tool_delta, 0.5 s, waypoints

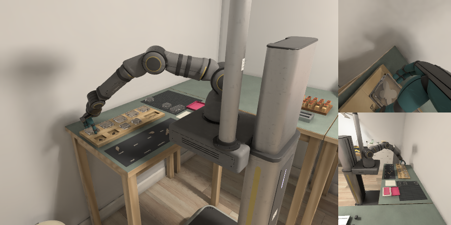R -389 556 978, 5 100 8, -72 -2 69, 64, tips 13 1 104, 18 78 105, 4 77 106. Base. Camera 584, -1 44 90, 100 2 0

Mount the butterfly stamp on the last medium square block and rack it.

R496501460500500500503t500499500i500501500m500501500 B500500500
